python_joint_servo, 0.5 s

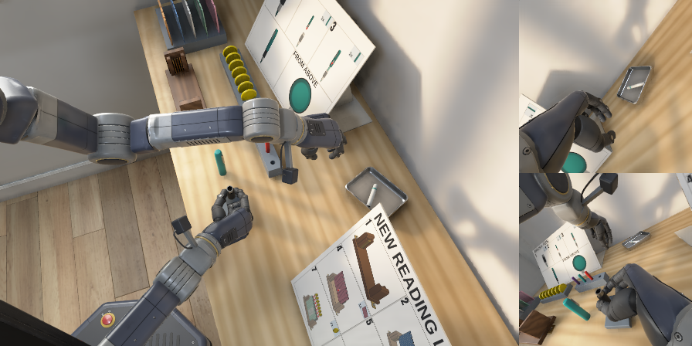R joints -32 16 -28 58 31 2 55, 404 270 850, -7 94 -34, 100 7 0, 2, tips 16 34 124, 16 58 125, 6 45 62, -10 43 56, -22 42 51. L joints 40 33 -47 74 2 -58 12, 614 334 878, 7 25 -97, -99 -10 -10, 24, tips 15 -27 124, 24 -66 126, 6 -66 126, -10 -40 66, -22 -39 59. Torso joints 650. Base. Camera 484 -205 1666, -1 54 -84, 100 -7 -6
right.servo_j([-0.554, 0.285, -0.482, 1.015, 0.543, 0.028, 0.954])
right.gripper.move(0.002)
right.move_thumb(0.016, 0.034, 0.124)
right.move_index(0.016, 0.058, 0.125)
right.move_middle(0.006, 0.045, 0.062)
right.move_ring(-0.010, 0.043, 0.056)
right.move_little(-0.022, 0.042, 0.051)
left.servo_j([0.693, 0.584, -0.817, 1.293, 0.030, -1.015, 0.212])
left.gripper.move(0.024)
left.move_thumb(0.015, -0.027, 0.124)
left.move_index(0.024, -0.066, 0.126)
left.move_middle(0.006, -0.066, 0.126)
left.move_ring(-0.010, -0.040, 0.066)
left.move_little(-0.022, -0.039, 0.059)
torso.move(0.650)
base.move(0.000, 0.000, 0.000)

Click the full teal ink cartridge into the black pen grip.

right.servo_j([-0.547, 0.284, -0.489, 1.013, 0.542, 0.027, 0.955])
right.gripper.move(0.000)
right.move_thumb(0.017, 0.065, 0.110)
right.move_index(0.022, 0.029, 0.110)
right.move_ring(-0.010, 0.043, 0.055)
left.servo_j([0.902, 0.426, -0.731, 1.541, -0.004, -1.209, 0.308])
left.move_little(-0.021, -0.039, 0.059)
